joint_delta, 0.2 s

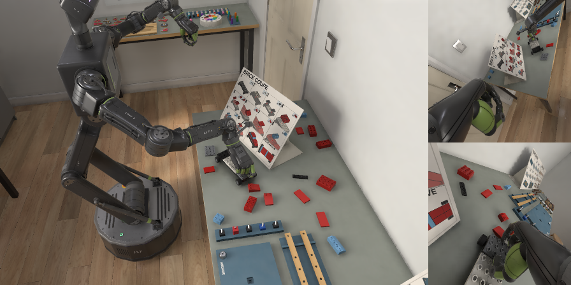R joints 62 38 -77 67 34 -81 100, 592 -369 38, 0 -1 -100, 44 -90 1, 20, tips 17 23 106, 17 70 107, 7 45 62, -10 43 56, -22 42 51. L joints 63 66 -37 114 89 -82 2, 445 269 325, 0 -1 -100, -77 64 -1, 0, tips 17 -42 106, 20 -51 108, 7 -45 64, -10 -42 57, -21 -42 52. Torso joints 466. Base. Camera 389 -1266 1061, 7 73 -68, 99 -14 -5

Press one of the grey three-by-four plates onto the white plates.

R500500501500501499498485t500505498i501494498m500500500r500500500l500500501 L500499500499500500500500t504480485i504519485m500500500r500500500l500500500
